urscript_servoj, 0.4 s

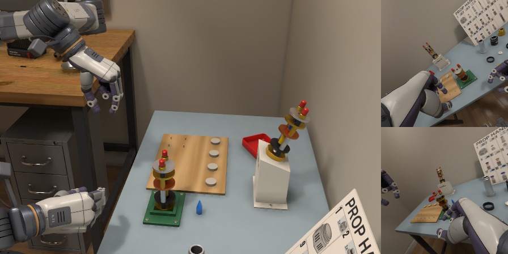R joints 17 59 -26 109 108 -26 23, 537 -183 926, 4 93 -37, 99 0 10, 11, tips 15 28 125, 15 65 125, 6 44 75, -10 40 66, -21 39 60. L joints 95 13 -76 100 59 -100 80, 539 -43 1052, 2 0 -100, -100 0 -2, 11, tips 15 -28 125, 15 -64 126, 6 -44 75, -10 -40 66, -22 -39 59. Torso joints 630. Base. Camera 818 -840 1475, -9 86 -50, 99 11 1
servoj([0.2952, 1.0306, -0.4510, 1.9064, 1.8784, -0.4605, 0.3930]) # right
rq_move(225) # right
set_thumb([0.015, 0.028, 0.125]) # right
set_index([0.015, 0.065, 0.125]) # right
set_middle([0.006, 0.044, 0.075]) # right
set_ring([-0.010, 0.040, 0.066]) # right
set_little([-0.021, 0.039, 0.060]) # right
servoj([1.6591, 0.2217, -1.3273, 1.7436, 1.0267, -1.7494, 1.4014]) # left
rq_move(227) # left
set_thumb([0.015, -0.028, 0.125]) # left
set_index([0.015, -0.064, 0.126]) # left
set_middle([0.006, -0.044, 0.075]) # left
set_ring([-0.010, -0.040, 0.066]) # left
set_little([-0.022, -0.039, 0.059]) # left
set_torso([0.630])
set_base([0.000, 0.000, 0.0000])

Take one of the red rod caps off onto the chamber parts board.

servoj([0.3000, 1.0260, -0.4540, 1.8997, 1.8775, -0.4642, 0.3920]) # right
servoj([1.6574, 0.2213, -1.3285, 1.7374, 1.0257, -1.7453, 1.3970]) # left
rq_move(226) # left
set_index([0.015, -0.065, 0.126]) # left
set_base([0.054, 0.000, 0.0000])
